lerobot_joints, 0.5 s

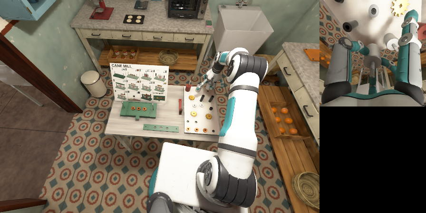R joints 3 64 66 0 50 -21, 735 -38 105, 0 0 -100, 95 30 0, 36, tips 0 -26 133, 99 -32 141, 15 20 133, -15 21 133, -90 -29 145. Torso joints 869. Base. Camera 11 199 926, 48 10 -87, 20 -98 0
{"j1.pos": 3.2, "j2.pos": 63.8, "j3.pos": 65.5, "j4.pos": -0.1, "j5.pos": 50.2, "j6.pos": -20.6, "grip.pos": 23, "thumb_x.pos": 0.0, "thumb_y.pos": -26.3, "thumb_z.pos": 132.7, "index_x.pos": 99.0, "index_y.pos": -31.8, "index_z.pos": 140.7, "middle_x.pos": 14.9, "middle_y.pos": 20.3, "middle_z.pos": 132.8, "ring_x.pos": -15.3, "ring_y.pos": 21.0, "ring_z.pos": 132.6, "little_x.pos": -89.8, "little_y.pos": -29.3, "little_z.pos": 145.0, "t1.pos": 868.8, "forward.pos": 0.0, "left.pos": 0.0, "turn_left.pos": 0.0}

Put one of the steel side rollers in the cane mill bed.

{"j1.pos": -4.1, "j2.pos": 51.3, "j3.pos": 85.0, "j4.pos": 0.2, "j5.pos": 43.5, "j6.pos": -15.8, "grip.pos": 13, "thumb_x.pos": 0.0, "thumb_y.pos": -14.3, "thumb_z.pos": 124.5, "index_x.pos": 99.9, "index_y.pos": -32.0, "index_z.pos": 140.3, "middle_x.pos": 7.4, "middle_y.pos": 10.4, "middle_z.pos": 125.8, "ring_x.pos": -7.8, "ring_y.pos": 11.1, "ring_z.pos": 125.6, "little_x.pos": -89.7, "little_y.pos": -29.4, "little_z.pos": 145.1, "t1.pos": 869.0, "forward.pos": -0.1, "left.pos": 0.1, "turn_left.pos": 0.0}
